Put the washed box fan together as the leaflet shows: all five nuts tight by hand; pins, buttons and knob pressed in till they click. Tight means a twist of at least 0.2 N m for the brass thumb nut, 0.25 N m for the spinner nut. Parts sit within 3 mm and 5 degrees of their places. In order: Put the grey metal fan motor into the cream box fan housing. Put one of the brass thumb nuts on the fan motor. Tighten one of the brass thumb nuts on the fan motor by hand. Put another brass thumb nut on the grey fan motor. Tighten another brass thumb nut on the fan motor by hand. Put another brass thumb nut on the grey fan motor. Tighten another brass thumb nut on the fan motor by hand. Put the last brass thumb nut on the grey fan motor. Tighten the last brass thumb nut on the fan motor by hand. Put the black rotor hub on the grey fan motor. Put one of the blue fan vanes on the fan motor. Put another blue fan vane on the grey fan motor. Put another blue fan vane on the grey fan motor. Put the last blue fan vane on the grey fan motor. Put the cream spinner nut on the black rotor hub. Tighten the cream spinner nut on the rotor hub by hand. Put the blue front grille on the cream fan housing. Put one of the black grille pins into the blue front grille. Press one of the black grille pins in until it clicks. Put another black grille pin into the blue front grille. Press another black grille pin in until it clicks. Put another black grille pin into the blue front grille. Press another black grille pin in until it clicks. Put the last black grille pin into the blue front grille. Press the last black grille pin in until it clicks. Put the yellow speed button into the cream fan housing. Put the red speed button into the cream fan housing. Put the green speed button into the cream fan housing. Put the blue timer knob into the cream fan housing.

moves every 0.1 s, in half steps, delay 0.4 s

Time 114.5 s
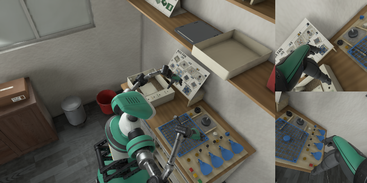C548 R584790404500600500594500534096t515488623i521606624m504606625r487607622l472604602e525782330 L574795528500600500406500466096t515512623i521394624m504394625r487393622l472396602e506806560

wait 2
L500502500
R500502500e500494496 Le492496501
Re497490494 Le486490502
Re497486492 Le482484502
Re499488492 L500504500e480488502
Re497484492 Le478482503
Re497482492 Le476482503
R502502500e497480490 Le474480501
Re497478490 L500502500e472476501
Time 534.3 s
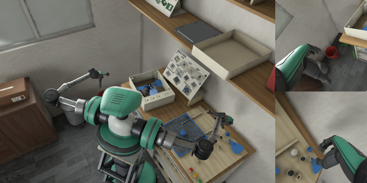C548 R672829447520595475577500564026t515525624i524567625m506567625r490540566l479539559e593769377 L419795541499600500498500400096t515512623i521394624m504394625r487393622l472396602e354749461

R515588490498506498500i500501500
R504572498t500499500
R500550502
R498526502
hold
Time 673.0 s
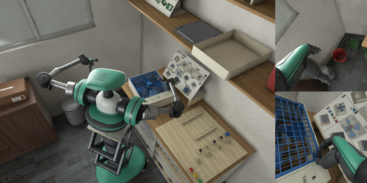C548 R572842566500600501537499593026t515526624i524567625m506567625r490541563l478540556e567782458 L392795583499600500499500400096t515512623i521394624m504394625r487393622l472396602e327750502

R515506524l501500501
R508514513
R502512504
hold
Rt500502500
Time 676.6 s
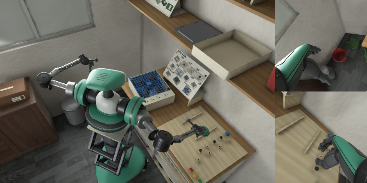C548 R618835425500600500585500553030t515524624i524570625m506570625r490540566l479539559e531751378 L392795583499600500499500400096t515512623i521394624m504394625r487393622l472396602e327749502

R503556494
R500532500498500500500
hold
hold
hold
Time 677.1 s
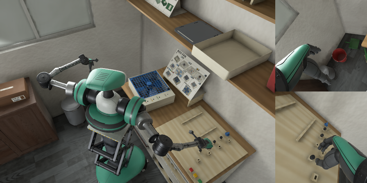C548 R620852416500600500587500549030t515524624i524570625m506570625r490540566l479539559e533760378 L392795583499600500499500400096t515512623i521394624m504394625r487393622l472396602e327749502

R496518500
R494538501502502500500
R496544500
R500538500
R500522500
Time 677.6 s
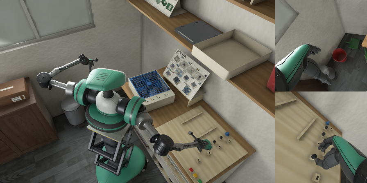C548 R620855416500600500587500549030t515524624i524570625m506570625r490540566l479539559e534760378 L392795583499600500499500400096t515512623i521394624m504394625r487393622l472396602e327749502

hold
R500500500
R500500500
Rt500502500i500498500m500498500
Rt500504500i500496500m500495500
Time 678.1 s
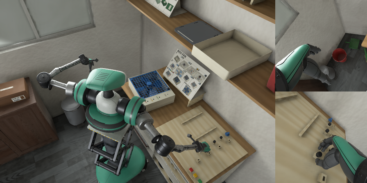C548 R619861416500600500587500549030t515524624i524570625m506570625r490540566l479539559e536764379 L392795583499600500499500400096t515512623i521394624m504394625r487393622l472396602e327749502

Ri500496500
Rt500503500i500495500m500495500
Rt500503500i500495500m500495500
Rt500503500i500495500m500495500
Rt500503500i500495500m500495500
Rt500503500i500495500m500495500
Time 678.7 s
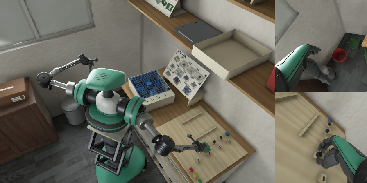C548 R619862416500600500587500549020t515529624i524564625m506564625r490540566l479539559e536764379 L392795583499600500499500400096t515512623i521394624m504394625r487393622l472396602e327749502

Rt500499500i500497500m500501500
Rt500505499i499498499m500498499
Rt501511497i499496498m500495497r500500497l500500498
hold
Ri499495499m500494498r500500497l501500497
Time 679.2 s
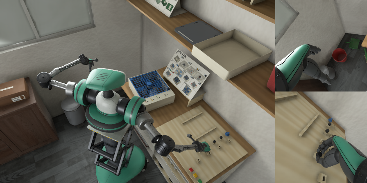C548 R620861416500600500587500549015t515530624i524559626m506560626r490540566l479539559e536764379 L392795583499600500499500400096t515512623i521394624m504394625r487393622l472396602e327749502

Rr500500497
Rr500500497l501501498
R500496500i499495498r500500497l500500498
R500476500
R498454500r500501497l500500498
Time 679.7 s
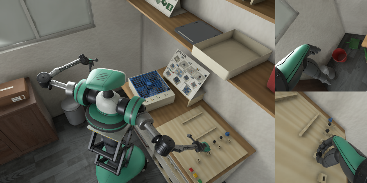C548 R619862416500600500587500549012t515532624i524559626m506559625r490540562l479540556e536764379 L392795583499600500499500400096t515512623i521394624m504394625r487393622l472396602e327749502

R496430500
R495414505500496500500
R486408514500488500500t501510497r499501498l500501498
R473410527500480500500t501512496i499495498m499494497
R455424548500466500500t501513496i499494498m499493497r500501499
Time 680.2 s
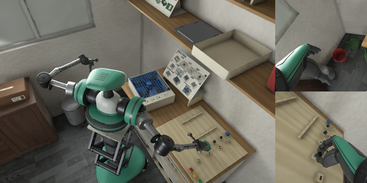C548 R619850416500600500587500549012t515531624i524559625m506559625r491541558l479540553e533759378 L392795583499600500499500400096t515512623i521394624m504394625r487393622l472396602e327749502

R439442566500452500500t501514496i499493498r500502499l500501499
R427466581500442500500t501513496
R418486591500434502500
R415496595500432502500
R415500597500430502500
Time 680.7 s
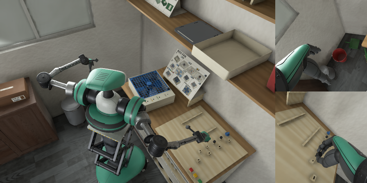C548 R608830428501600500569499572011t515532624i524559625m506559625r490543556l478542551e523755374 L392795583499600500499500400096t515512623i521394624m504394625r487393622l472396602e327749502

R415502597500430502500
R413502597500430502500
R413502597500430502500
R413500597502430502500e562518531
R413500597502432502500e572520542
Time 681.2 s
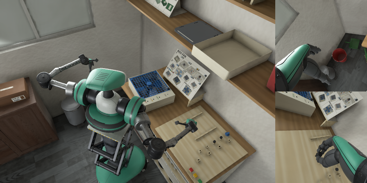C548 R585829453500600499514501599011t515532624i524559625m506559625r490543555l478542550e525761374 L392795583499600500499500400096t515512623i521394624m504394625r487393622l472396602e327749502

R415500597500432500500e581514553
R415502595500432500500e589510570
R413500595500432502500e591512582
R415500595500432502500
R415500595500432500500
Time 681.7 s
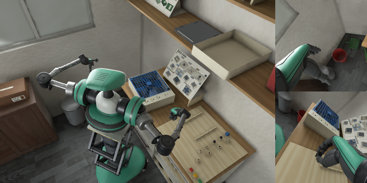C548 R562830479501600499451501587011t515532624i524558625m506559625r490543555l478542550e542764383 L392795583499600500499500400096t515512623i521394624m504394625r487393622l472396602e327750502

R415500595500434500500
R415498595502434502500
R413498595502432502500
R413498595500432500500t500513496
R413500595500432500500e505500677
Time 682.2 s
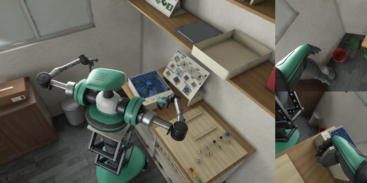C548 R541830502501600499412501547011t515532624i524558625m506559625r490543555l478542550e565767413 L392795583499600500499500400096t515512623i521394624m504394625r487393622l472396602e327749502

R413500593500434502500
R420504586502438500500
R431512575502448500500
R455526546502468500500
R480534519502486500500
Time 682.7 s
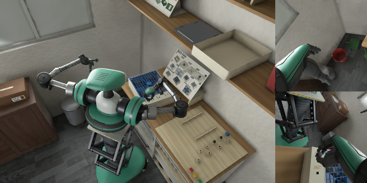C548 R518830527500600499401500486011t515532624i524558625m506559625r490543555l478542550e569768458 L392795583499600500499500400096t515512623i521394624m504394625r487393622l472396602e327750502

R498524502
hold
hold
hold
hold
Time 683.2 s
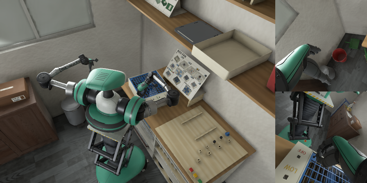C548 R508836538501600499408500460011t515532624i524558625m506559625r490543555l478542550e561772478 L392795583499600500499500400096t515512623i521394624m504394625r487393622l472396602e327750502

hold
R500500500
R502504500
hold
R502504500
R500504500
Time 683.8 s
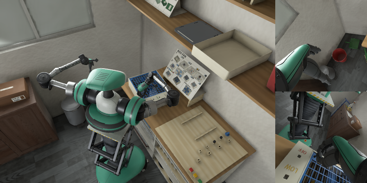C548 R508836538501600500408501460011t515532624i524558625m506559625r490543555l478542550e561772477 L392795583499600500499500400096t515512623i521394624m504394625r487393622l472396602e327750502

R500506500
R500506500e497496506
R500506500
R500504500
R500506500
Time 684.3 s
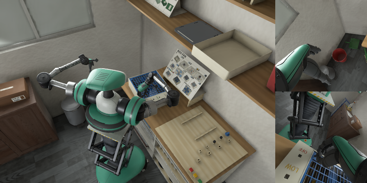C548 R509838538501600500408501460011t515532624i524558625m506559625r490543555l478542550e561773477 L392795583499600500499500400096t515512623i521394624m504394625r487393622l472396602e327750502

R500506500
R500506500
R500504500
R500504500
R500506500
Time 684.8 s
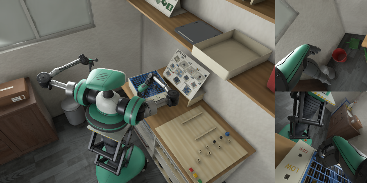C548 R509840538501600500408501460011t515532624i524558625m506559625r490543555l478542550e561773478 L392795583499600500499500400096t515512623i521394624m504394625r487393622l472396602e327749502

R500508500
R500508500
R500508500t499512497
hold
hold
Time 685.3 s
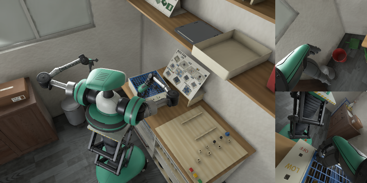C548 R509841538501600500408501460011t515532624i524558625m506559625r490543555l478542550e561774478 L392795583499600500499500400096t515512623i521394624m504394625r487393622l472396602e327749502

R500500500
hold
hold
Rt500507498i499497499m500496498
Rt501500500i500500501m500499500
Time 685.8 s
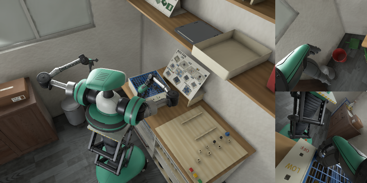C548 R509842538501600500408501460011t514532624i524558625m506559625r490543555l478542550e561774478 L392795583499600500499500400096t515512623i521394624m504394625r487393622l472396602e327749502

R500498500t500499500i500501500m500501500
Rt500499500i500501500m500502500
Rt500498500i500502500m500502500
Rt500497500i500503500m500503500
Rt500495500i500508500m500506500r500498504l500499503
Rt500498500r500499503
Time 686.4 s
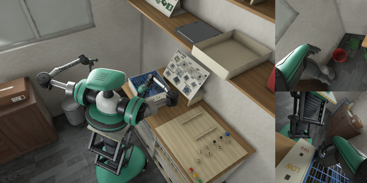C548 R509842538501600500408501460015t514530624i524560626m506561626r490543555l478542550e561774478 L392795583499600500499500400096t515512623i521394624m504394625r487393622l472396602e327749502

Ri500504500r500498506l501498506
Rm501501500r500499504l500499503
Rt501500500l500500502
Rr500500502l500500502
R498490498r500500502
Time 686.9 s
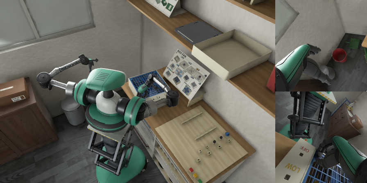C548 R509842538501600500408501460026t514526624i524567626m506567626r490541560l478540554e561774478 L392795583499600500499500400096t515512623i521394624m504394625r487393622l472396602e327749502

R496476498500500502500r500500502
R487474495r500500502l501500501
R473486489r500500502
R469502490l500500501
R481514494l500499501
R494514499
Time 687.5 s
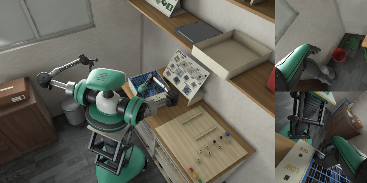C548 R508839538500600500408500460026t515526624i524567626m507567626r490541564l478540558e561773478 L392795583499600500499500400096t515512623i521394624m504394625r487393622l472396602e327749502

hold
hold
hold
R505482495498504502500t499501500e505486493
R515462490500512502500
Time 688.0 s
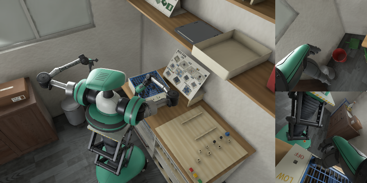C548 R503840536500600500408500460026t516526624i524567626m507567626r490540566l478539559e561774478 L392795583499600500499500400096t515512623i521394624m504394625r487393622l472396602e327749502

R543464471500536500500
R570480449500562500500t500499500m500501500
R589492437500578500500
R596498432500586500500
R598500432498588502500
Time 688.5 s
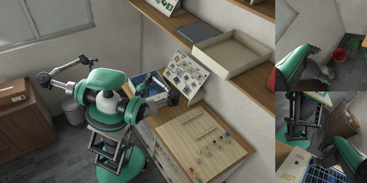C548 R507834534500600500404500472025t515527624i524567626m507567626r490540566l479539559e565770471 L392795584500600499499499400096t515512623i521394624m504394625r487393622l472396602e327749502

R598500432498588502500i500501500
R598500432498588500500
R598500432500588498500
R598500432500588498500e442492374
R598500432500588500500e434496389
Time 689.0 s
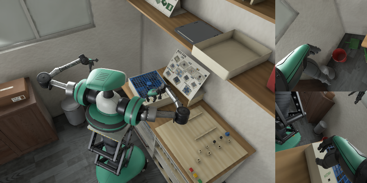C548 R535833514499600500417500555027t515526624i524568626m507568626r490540566l479539559e570768428 L392795583499600500499500400096t515512623i521394624m504394625r487393622l472396602e327749502

R598500432500588500500e432494407
R598500432498588500500e436488425
R598502432498588500500
R599500434498588500500t500499500m500501500
R598500432498588498500e462488466
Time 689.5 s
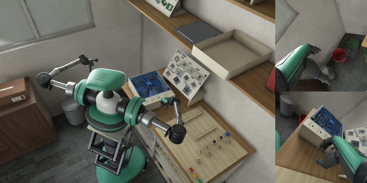C548 R562833496500600500484500599027t515526624i524568626m507568626r490540566l479539559e554766395 L392794583499600500499500400096t515512623i521394624m504394625r487393622l472396602e327750502

R598500432498588498500e473502479
R600500431500588498500e482508486
R600500431500588498500i500501500e496516498
R601500433498590498500
R601498433498590498500
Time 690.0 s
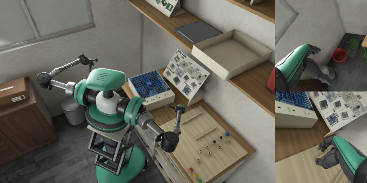C548 R588833478499600500561501579028t515525624i524568626m507569626r490540566l479539559e542763384 L392795583499600500499500400096t515512623i521394624m504394625r487393622l472396602e327749502

R601500433498590500500
R601500433498588500500t500499500e540512533
R601500433498588498500e545512541
R599500434498590500500e553510552
R599500436498590500500
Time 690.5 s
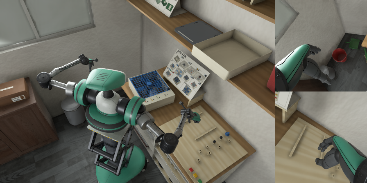C548 R615833460499600501600501508029t515525624i524569626m507569626r490540566l479539559e545766386 L392795583499600500499500400096t515512623i521394624m504394625r487393622l472396602e327750502

R599504436496588500500m500501499
R591524441496582500500
R579542450498572500500m500501500
R554564467498550500500
R528578484498528500500
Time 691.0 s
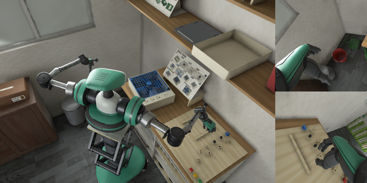C548 R639834443499600501579501439030t515524624i524569626m507569625r490540566l479539559e558768400 L392795583499600500499500400096t515512623i521394624m504394625r487393622l472396602e327749502

R512568497498512500500
R502550502
R498526502
hold
hold
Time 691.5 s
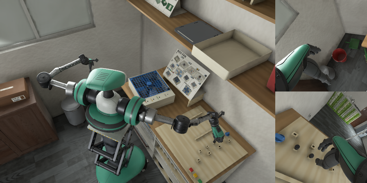C548 R652850434499600500549500413030t515524624i524569626m507570625r490540566l479539559e568769421 L392795583499600500499500400096t515512623i521394624m504394625r487393622l472396602e327749502

hold
hold
R500500502
hold
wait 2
R504516502
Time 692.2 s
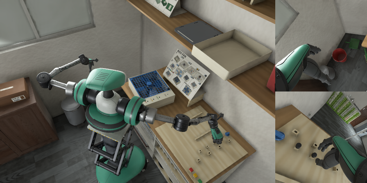C548 R652853435499600500549500413030t515524624i524569626m507570625r490540566l479539559e568770423 L392795583499600500499500400096t515512623i521394624m504394625r487393622l472396602e327749502

R506534501500502498500
R506540501
R502534502
R500518500
hold
R498500500
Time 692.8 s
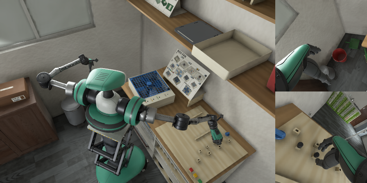C548 R653858435500600500548499412030t515524624i524569626m507570625r490540566l479539559e569773427 L392795583499600500499500400096t515512623i521394624m504394625r487393622l472396602e327749502

hold
R500500500t500503500i500495500m500497500
Rt500505500i500493500m500495500
Ri500493500m500495500
Rt500504500i500493499m500495500
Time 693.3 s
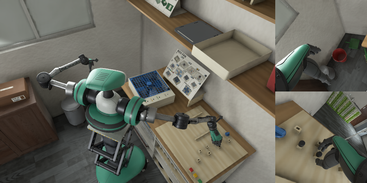C548 R653861435501600500548499412030t515524624i524569626m507570625r490540566l479539559e569774429 L392795583499600500499500400096t515512623i521394624m504394625r487393622l472396602e327749502

Rt500504500i500493499m500495500
Rt500504500i500494500m500495500
Rt500499500i499500500m500494500
Rm500494500
Rt501505499i499495499m500498499
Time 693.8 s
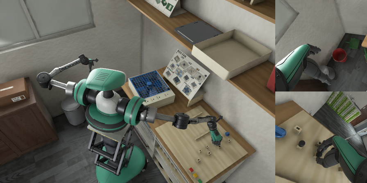C548 R653861435501600500548499412015t515530624i525559626m507562625r490540566l479539559e569774429 L392795583499600500499500400096t515512623i521394624m504394625r487393622l472396602e327749502

Rt501511497i499492498m499497497r500500498l500501498
Rt501516496i498490497m499495496r500500497l501500497
Rt501511497i498492497m499495497r500500497l501501497
Rm500496498r500500497l501501497
R500496500r500500497
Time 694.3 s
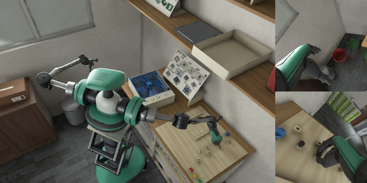C548 R653861435501600500548499412013t515531624i524558626m507559625r490540565l478539559e569774429 L392795583499600500499500400096t515512623i521394624m504394625r487393622l472396602e327749502

R500476500m500496499r500500497l500500498
R500450500
R498424500502498500500r500501497l500500498
R494410503
R486404514500494500500t502512497i498491497m500495498r500501498l500501498
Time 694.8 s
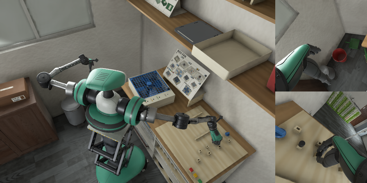C548 R653858435500600499548499412012t514531624i524558626m506559625r490540560l479540554e569773428 L392795583499600500499500400096t515512623i521394624m504394625r487393622l472396602e327749502

R471408528498488500500t503514496r499501498
R451424546500482500500t503515496i498490497
R433442565500474500500r500501499l500501499e478500454
R419466580500468500500r500501499e482504464
R410486588500466500500i498490496e487504473
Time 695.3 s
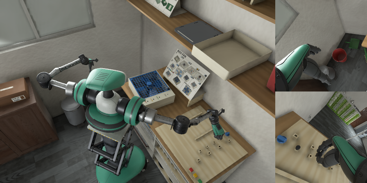C548 R649837438500600500553500415012t514531624i524558626m506559625r490542557l478541552e566767415 L392795583499600500499500400096t515512623i521394624m504394625r487393622l472396602e327749502

R406496592500466502500e492500485
R406500592500464502500e498500496
R406500592500464502500e503500506
R406500592500464502500e506500513
R404500592500464502500
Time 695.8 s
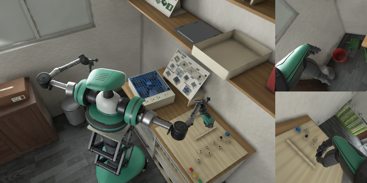C548 R625829462501600500576499435011t514532624i524557626m506559625r490543556l478542551e562768406 L392795583499600500499500400096t515512623i521394624m504394625r487393622l472396602e327750502

R405500594500464502500
R407502594500464502500
R406502592500464500500
R406500592500464500500
R406498592500464502500e525494570
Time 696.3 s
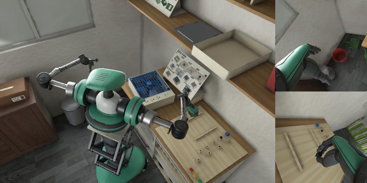C548 R600828486501600500593499464011t514532624i524558626m506559625r490543556l478542551e564767410 L392795583499600500499500400096t515512623i521394624m504394625r487393622l472396602e327750502

R406500590500466502500e521488576
R408498590502466500500e516492583
R408500590500464500500e511496591
R406500592500464502500
R406498592500464502500
